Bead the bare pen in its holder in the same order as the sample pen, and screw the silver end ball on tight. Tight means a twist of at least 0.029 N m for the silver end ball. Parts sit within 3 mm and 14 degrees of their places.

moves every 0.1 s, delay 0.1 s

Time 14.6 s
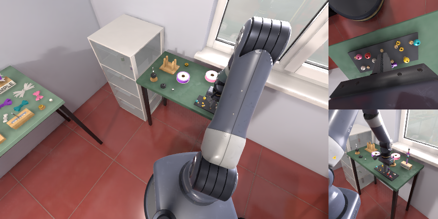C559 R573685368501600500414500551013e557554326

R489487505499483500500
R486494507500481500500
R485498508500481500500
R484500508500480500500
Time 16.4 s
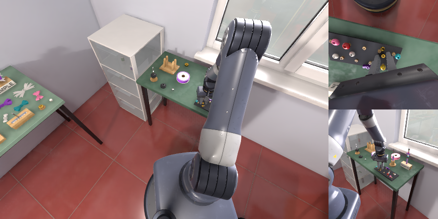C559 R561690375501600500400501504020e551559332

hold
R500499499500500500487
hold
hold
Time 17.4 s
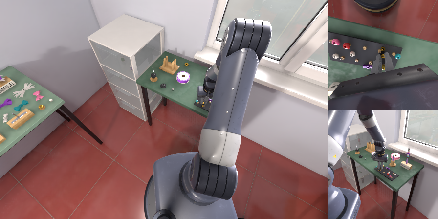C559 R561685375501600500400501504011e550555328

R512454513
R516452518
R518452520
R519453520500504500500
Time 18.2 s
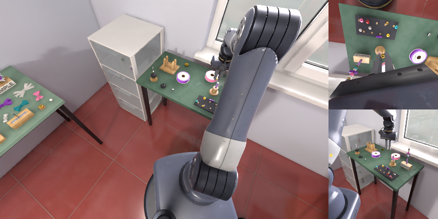C559 R575647391501600500402501518011e553548320

R517486518500510500500
R514493514
R509498510
R505500505501500500500
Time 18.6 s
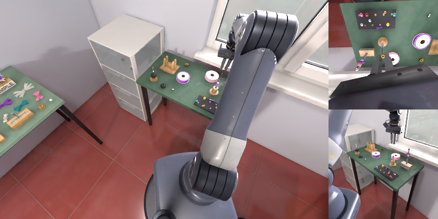C559 R581641397500600499404501529011e555551323

hold
R500499499
hold
hold
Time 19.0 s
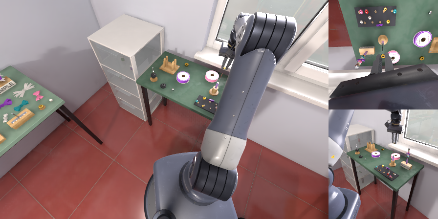C559 R583641399500600500404500529011e556552324

hold
R500502498
R500504498
R500505498
R500505499
R500504499
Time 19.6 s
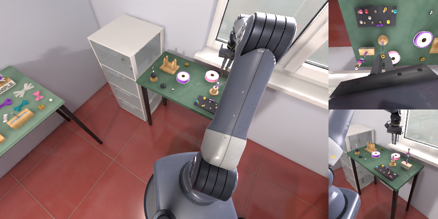C559 R583643398500600500404500529011e556552324

R500504499
R500505499
R500505499
R500505499
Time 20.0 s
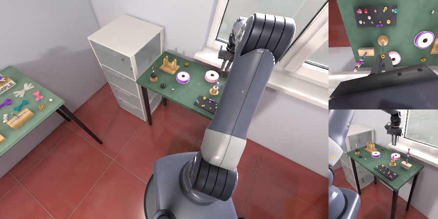C559 R583646398500600500404500529011e557553325

R500505499
R500505499
R500504499
R500504499
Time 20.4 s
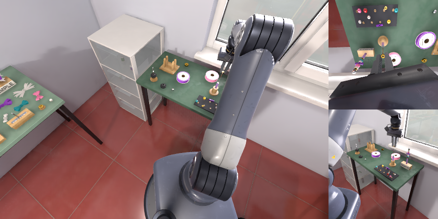C559 R583648398500600500404500529011e557554326

R500505499
R500505499
R500505499
hold
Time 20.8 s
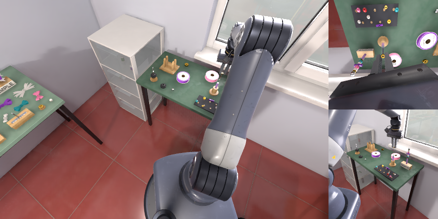C559 R583651398500600500404500529011e557555326

hold
hold
R500509500
R500519500
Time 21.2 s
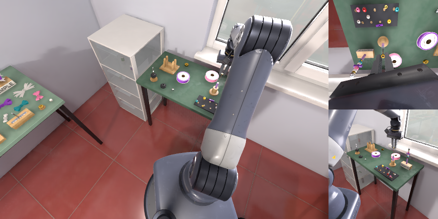C559 R583653398500600500404500529011e557556327

R500524499
R500524499
R500521499
R500517499
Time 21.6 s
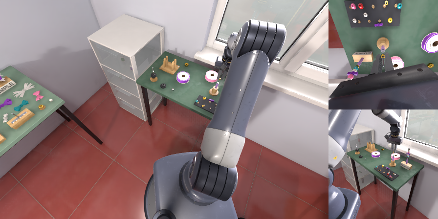C559 R583663398500600500404500529011e558560331

R500512499
R500508499
R500504499
hold
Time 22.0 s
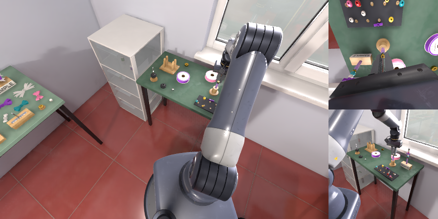C559 R583668398500600500404500529011e559562332

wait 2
R500500499
R500502499
R500503499
R500503499
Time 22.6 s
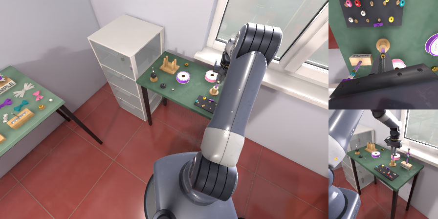C559 R583668398500600500404500529011e559562332

R500503499
R500499499
hold
hold
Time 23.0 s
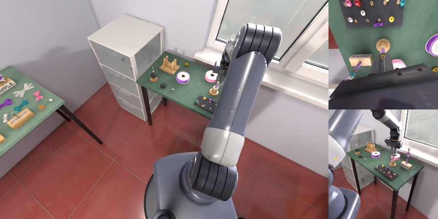C559 R583669398500600500404500529011e559562332

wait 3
R500499499500501500514
R500499499500501500508
hold
hold
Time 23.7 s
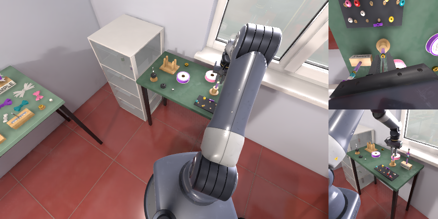C559 R583669398500600500405500530019e559562332

hold
hold
R496493489
R492487478500498500505
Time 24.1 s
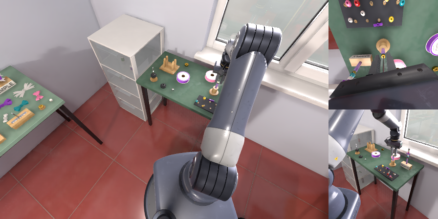C559 R582668396500600500405500530019e559560331

R485489476500489500500
R479497478500480500500
R475504482500474500500
R474507485500473500500
